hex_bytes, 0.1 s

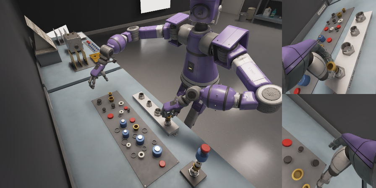R -295 626 851, 0 100 0, -72 0 -69, 96, tips 15 -12 123, 23 106 124, 6 106 125, -10 40 66. L 153 690 607, 0 100 0, 99 0 -11, 24, tips 15 -25 124, 24 -64 125, 6 -64 125, -10 -43 56. Base. Camera 789, -1 65 76, 100 2 0

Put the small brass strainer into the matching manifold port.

8008008008008008000008008008008008008008008008008008008007FB80282D800800800E7E800800800800800800800800800800800800800800800
